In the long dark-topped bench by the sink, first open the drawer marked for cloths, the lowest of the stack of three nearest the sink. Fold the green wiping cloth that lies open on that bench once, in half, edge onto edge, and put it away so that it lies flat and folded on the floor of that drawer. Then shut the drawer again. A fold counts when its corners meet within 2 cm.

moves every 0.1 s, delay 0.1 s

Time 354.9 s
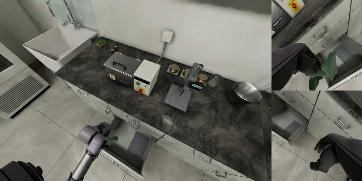C557 R556704195479590463543543579041t515519624i523575625m505575625r489540566l473538559e508635132 L450695286485596477453473416000t514461624i521450626m505452625r488457555l472460551e417647202 E529557

R500527500e500523501 L500527500e500522499
R500524500e500522500 L500524500e500521500
R500521500e500521500 L500521500e500521500
R500520500e500521500 L500520500e500521500
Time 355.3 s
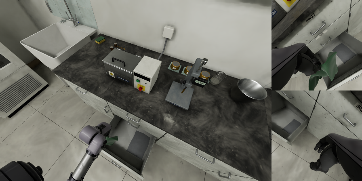C557 R556705195479590463543543579041t515519624i523575625m505575625r489540566l473538559e508636132 L450696286485596477453473416000t514461624i521450626m505452625r488457555l472460551e417647202 E529557

R500521500e500521500 L500521500e500521500
R500523500e500522500 L500523500e500521500
R500521500e500521500 L500521500e500521500
R500521500e500521500 L500520500e500521500
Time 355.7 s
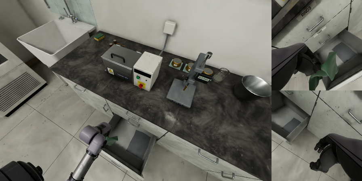C557 R556706195479590463543543579041t515519624i523575625m505575625r489540566l473538559e508636132 L450696286485596477453473416000t514461624i521450626m505452625r488457555l472460551e417647202 E529557

R500520500e500521500 L500520500e500522500
R500520500e500521500 L500521500e500522500
R500520500e500521500 L500520500e500521500
R500522500e500521500 L500521500e500522500
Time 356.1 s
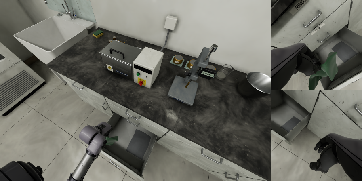C557 R556705196479590463543543579041t515519624i523575625m505575625r489540566l473538559e508636132 L450696286485596477453473416000t514461624i521450626m505452625r488457555l472460551e417647201 E529557

R500521500e500521500 L500521500e500521500
R500521500e500521500 L500522500e500521500
R500520500e500521500 L500521500e500521500
R500521500e500521500 L500520500e500521500
